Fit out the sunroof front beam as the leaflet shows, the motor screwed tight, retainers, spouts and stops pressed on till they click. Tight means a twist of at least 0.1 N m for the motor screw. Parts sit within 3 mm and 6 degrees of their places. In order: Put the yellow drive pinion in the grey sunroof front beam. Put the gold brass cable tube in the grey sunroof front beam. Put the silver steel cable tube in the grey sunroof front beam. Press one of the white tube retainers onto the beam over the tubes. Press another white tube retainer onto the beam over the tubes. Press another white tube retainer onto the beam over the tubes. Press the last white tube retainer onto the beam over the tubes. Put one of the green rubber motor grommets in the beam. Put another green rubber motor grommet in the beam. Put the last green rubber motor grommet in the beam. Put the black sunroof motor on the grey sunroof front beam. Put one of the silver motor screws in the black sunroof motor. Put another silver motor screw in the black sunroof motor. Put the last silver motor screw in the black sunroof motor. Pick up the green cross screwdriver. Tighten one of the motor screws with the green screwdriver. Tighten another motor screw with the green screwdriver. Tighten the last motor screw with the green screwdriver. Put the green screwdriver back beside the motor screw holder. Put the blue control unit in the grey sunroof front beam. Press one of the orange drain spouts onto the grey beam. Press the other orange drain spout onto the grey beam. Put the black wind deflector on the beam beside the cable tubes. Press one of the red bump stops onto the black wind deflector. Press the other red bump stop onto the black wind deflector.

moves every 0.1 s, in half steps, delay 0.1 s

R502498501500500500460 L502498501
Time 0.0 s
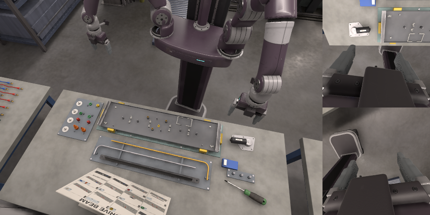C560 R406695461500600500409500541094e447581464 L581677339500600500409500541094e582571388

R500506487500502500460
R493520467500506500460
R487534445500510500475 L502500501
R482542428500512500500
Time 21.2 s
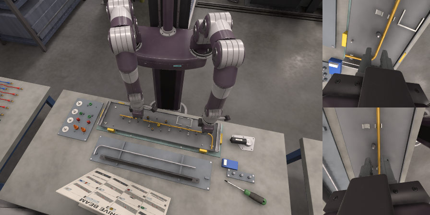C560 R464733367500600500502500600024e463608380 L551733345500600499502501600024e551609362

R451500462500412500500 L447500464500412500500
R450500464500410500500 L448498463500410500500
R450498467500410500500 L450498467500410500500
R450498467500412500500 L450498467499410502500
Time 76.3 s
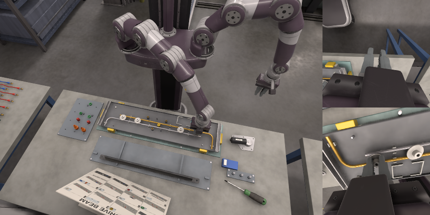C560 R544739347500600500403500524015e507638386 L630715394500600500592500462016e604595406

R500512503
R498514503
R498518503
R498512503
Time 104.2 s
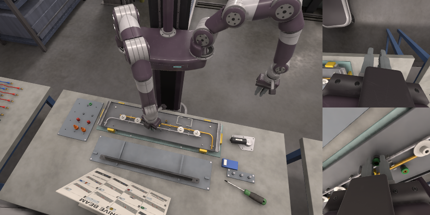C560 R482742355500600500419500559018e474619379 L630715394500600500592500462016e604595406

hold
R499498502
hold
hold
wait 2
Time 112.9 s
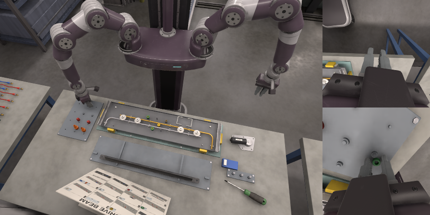C560 R378753403500600500460500592018e393628411 L630715394500600500592500462016e604595406

R502500501
hold
hold
hold
R499476502
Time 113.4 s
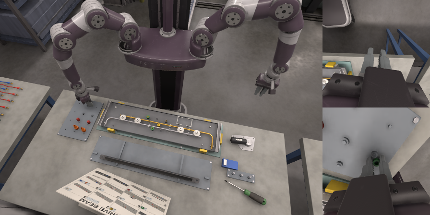C560 R378753403500600500460500591017e393628411 L630715394500600500592500462016e604595406

R500450503
R503426500
R512416491500498500500
R536432472500494500500
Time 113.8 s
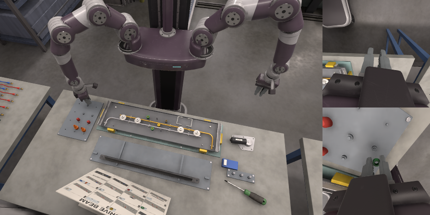C560 R378743403500600500460500591017e395619412 L630715394500600500592500462016e604595406

R561458453500492500500
R575482442501492498500
R582494437501490498500
R583498438500490497500
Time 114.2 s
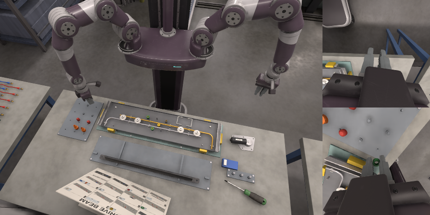C560 R390733394499600500455499589017e405609406 L630715394500600500592500462016e604595406

R585500442498490499500e563500455 Le501500498
R588500444498490499500
R590498448498490499500
R592500452500488497500
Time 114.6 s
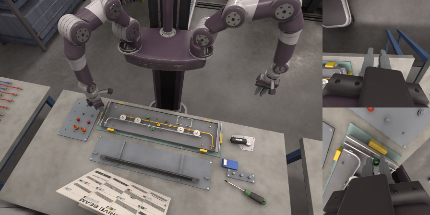C560 R409733380499600501448499586017e419608395 L630715394500600500592500462016e604595406

R595500455500488497500
R595500462498490499500
R597500466498490499500
R602500472500490497500
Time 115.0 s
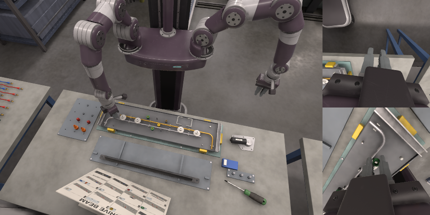C560 R430733371499600501441499581017e435608387 L630715394500600500592500462016e604595406

R603500478500488497500
R602500485500488497500
R601498490500490497500
R602498495498490499500
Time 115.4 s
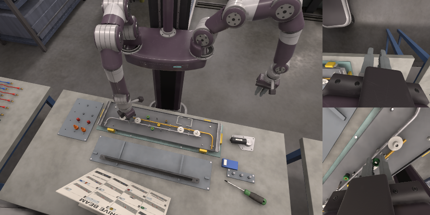C560 R452733365499600501435499576017e453608383 L630715394500600500592500462016e604595406

R604500499498490499500
R604500502500490497500
R605500505500490497500
R602500508500490497500
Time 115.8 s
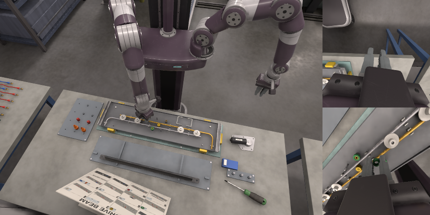C560 R475733365499600500429499571017e470609384 L630715394500600500592500462016e604595406

R600500508500490497500
R584506509500492497500
R567514508500494497500
R540522508
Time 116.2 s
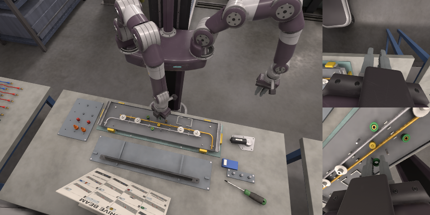C560 R496734366499600500424499565017e484611388 L630715394500600500592500462016e604595406

R515524504500498497500
R503516502
hold
hold
